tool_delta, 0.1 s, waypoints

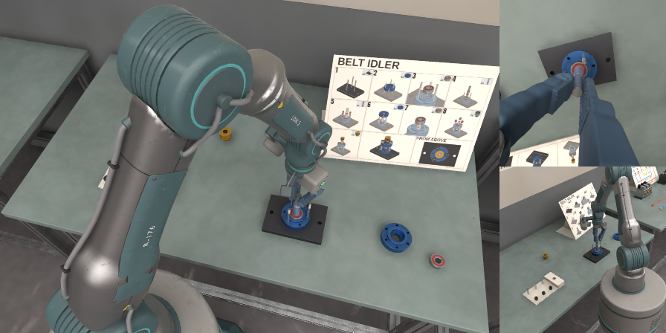R 88 811 457, 0 100 1, -70 -1 71, 14. Base. Camera 938, -3 83 56, 100 3 0

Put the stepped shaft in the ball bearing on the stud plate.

R500500505500500500493 B501500500
